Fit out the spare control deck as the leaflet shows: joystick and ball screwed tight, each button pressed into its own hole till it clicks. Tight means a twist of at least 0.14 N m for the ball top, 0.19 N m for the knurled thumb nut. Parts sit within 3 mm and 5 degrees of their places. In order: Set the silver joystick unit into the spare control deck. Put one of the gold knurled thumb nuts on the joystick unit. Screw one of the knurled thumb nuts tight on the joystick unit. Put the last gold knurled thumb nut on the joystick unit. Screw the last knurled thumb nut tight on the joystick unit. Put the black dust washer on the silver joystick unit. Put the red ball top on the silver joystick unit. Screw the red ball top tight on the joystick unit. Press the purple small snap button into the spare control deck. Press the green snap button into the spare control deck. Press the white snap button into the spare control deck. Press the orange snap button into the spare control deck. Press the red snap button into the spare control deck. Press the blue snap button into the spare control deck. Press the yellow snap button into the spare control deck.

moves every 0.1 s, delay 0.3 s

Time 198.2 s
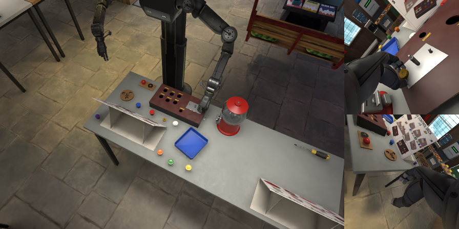C558 R373786559500600500521500402050t513508604i520571606m505571605r492534556l482533550e372726653 L546806455501600499551500586024t508478604i521441605m505442604r492464547l482465543e582714526

L501498499499446499500
L502498499498435499500
L503498500498437499500t504498501i499504500m500499501r500502509l501502507
L503498500498456499500t505497500i499503499m500500501
L502499501498483499500t504492499i499505499m500503500r500501505l500501504
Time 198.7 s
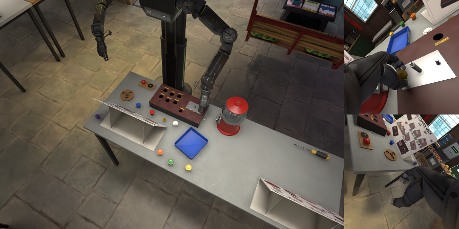C558 R373786559500600500521500402050t513508604i520571606m505571605r492534556l482533550e372726653 L545806455500600500511500599024t508478604i521441605m505442604r492464547l482465543e582720530

L500499501499517499500t503488497i499505499m500506498r500499498l500500498
L500499501500543500500t502486496i499506499m500506498r500500497l500500498e518469495
L500499501501560500500t502485495i499507498m500505498l501500498
L501499502501563501500t501486496r500500498l501499498
L501498501500553501500t499487496r500500498
